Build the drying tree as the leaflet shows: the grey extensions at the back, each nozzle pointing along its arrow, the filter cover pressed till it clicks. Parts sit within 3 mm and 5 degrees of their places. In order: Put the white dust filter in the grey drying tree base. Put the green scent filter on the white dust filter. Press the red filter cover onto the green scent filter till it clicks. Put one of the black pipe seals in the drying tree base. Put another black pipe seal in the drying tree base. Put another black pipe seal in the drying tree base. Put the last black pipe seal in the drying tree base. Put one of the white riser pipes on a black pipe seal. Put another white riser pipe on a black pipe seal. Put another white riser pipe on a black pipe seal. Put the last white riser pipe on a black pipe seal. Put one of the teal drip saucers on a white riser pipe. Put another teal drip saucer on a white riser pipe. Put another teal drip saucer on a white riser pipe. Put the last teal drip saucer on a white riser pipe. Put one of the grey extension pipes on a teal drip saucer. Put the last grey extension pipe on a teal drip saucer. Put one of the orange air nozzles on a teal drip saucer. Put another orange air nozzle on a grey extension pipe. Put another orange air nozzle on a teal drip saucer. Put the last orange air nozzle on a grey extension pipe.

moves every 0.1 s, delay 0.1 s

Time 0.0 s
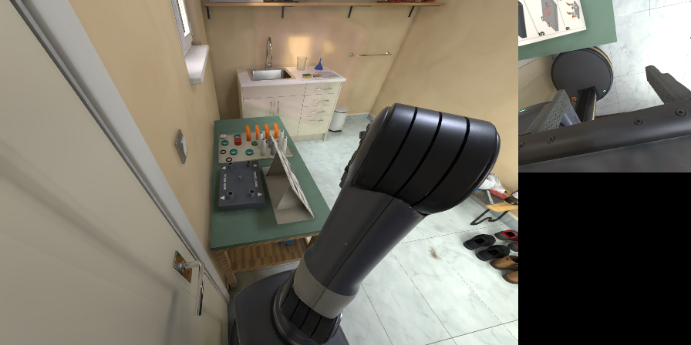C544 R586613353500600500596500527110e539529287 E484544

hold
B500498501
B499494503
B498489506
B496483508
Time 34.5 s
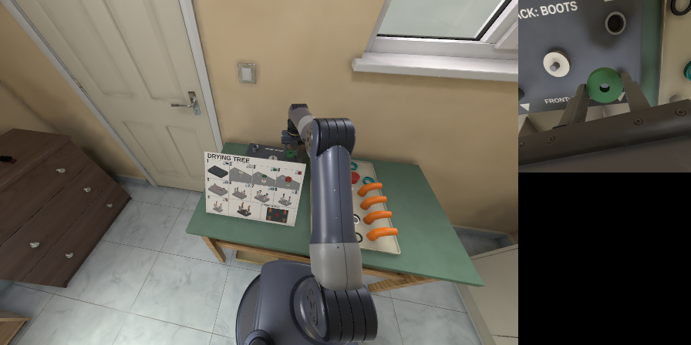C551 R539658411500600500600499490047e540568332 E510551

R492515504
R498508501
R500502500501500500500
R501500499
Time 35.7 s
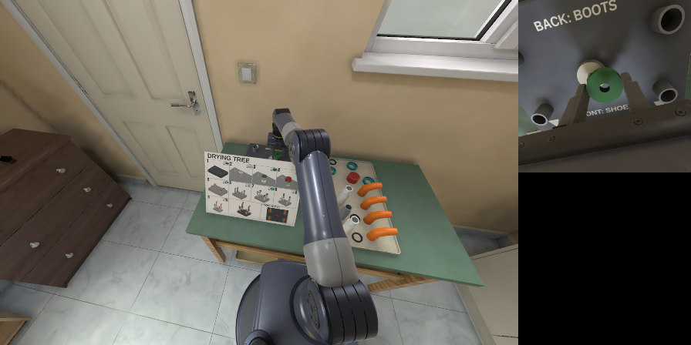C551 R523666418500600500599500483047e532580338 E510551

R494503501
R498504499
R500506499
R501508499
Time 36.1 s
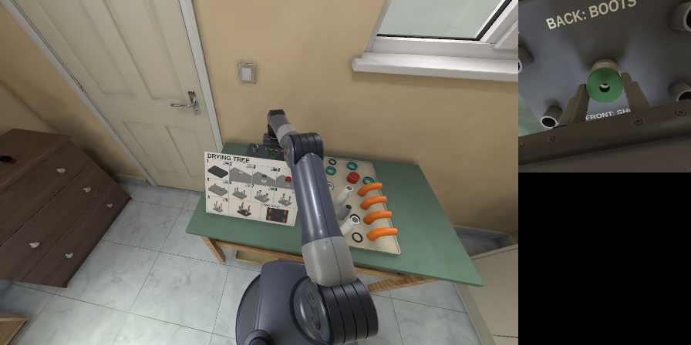C551 R519669419500600500599500483047e530583339 E510551

R501510499
R500512499
R500506499
hold
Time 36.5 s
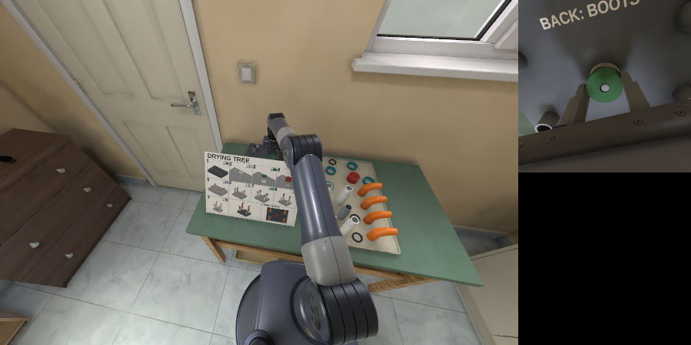C551 R520673419500600500599500483047e530585340 E510551

hold
R500499499500500500514
R500499499500500500513
R501499499
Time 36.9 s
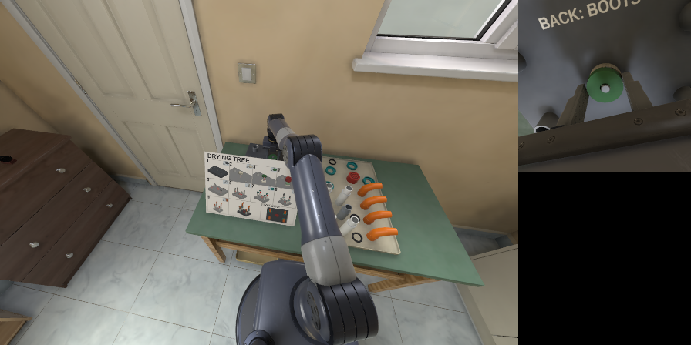C551 R519673419500600500599500483055e530585340 E510551

hold
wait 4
R501499499
R502499499
hold
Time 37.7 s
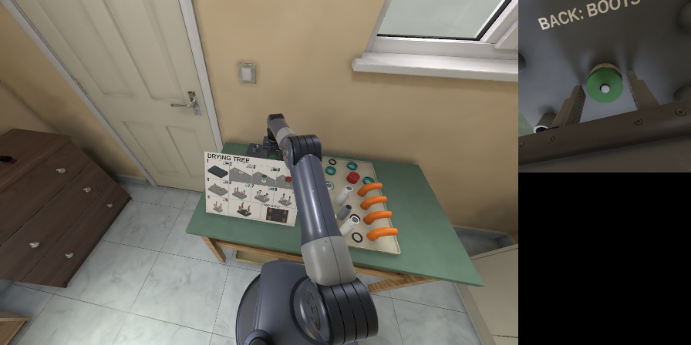C551 R520673419500600500599500483060e530585340 E510551

hold
hold
R502488499
R505477498500500500512
R514472496
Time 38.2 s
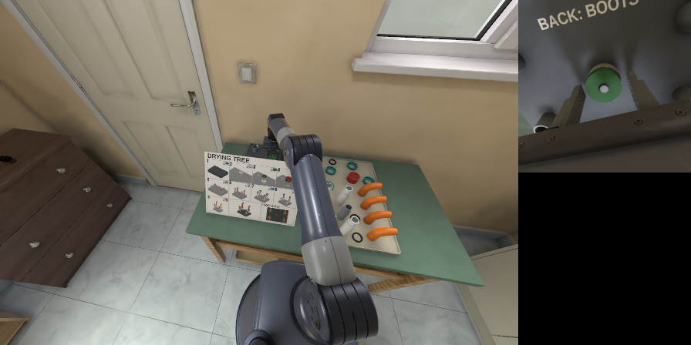C551 R520672419500600500599500483060e530584339 E510551

R526474493
R539480491
R547488489
R552496488
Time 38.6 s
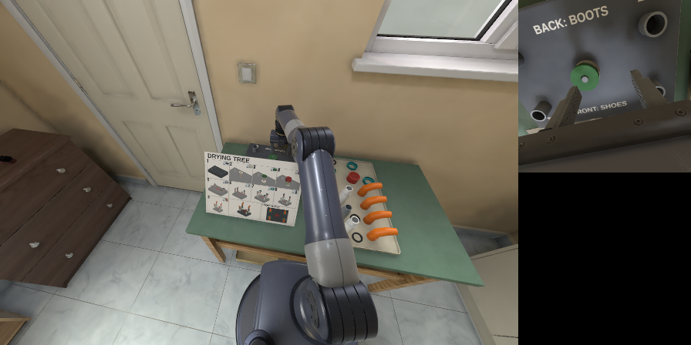C551 R531661417500600500599500483072e536575336 E510551

R553501487
R552505487
R552508488
R552509489
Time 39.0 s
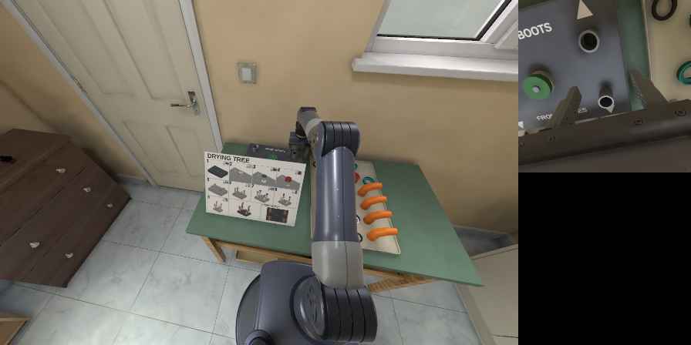C551 R553662412500600500599500483072e547570333 E510551

R552510488
R552510488
R553509488
R552509488
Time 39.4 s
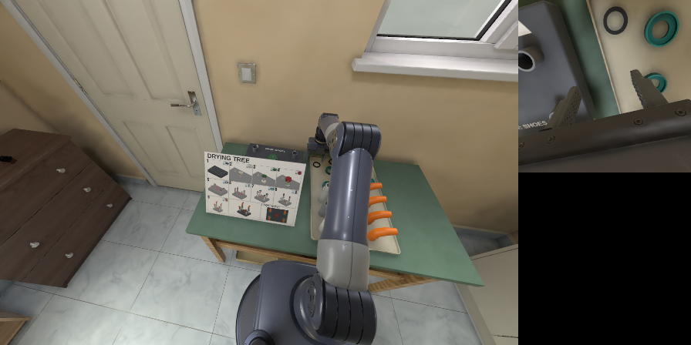C551 R576666407500600500599500483072e559570332 E510551

R552510488
R551510488
R552509488
R552510488
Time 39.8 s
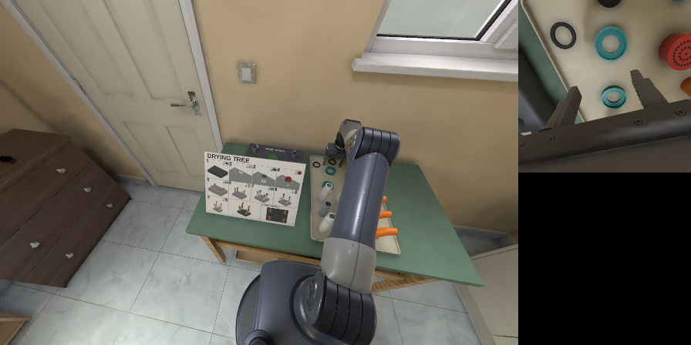C551 R599671402500600500599500483072e571574330 E510551

R550510489
R546510489
R540511491
R526512494
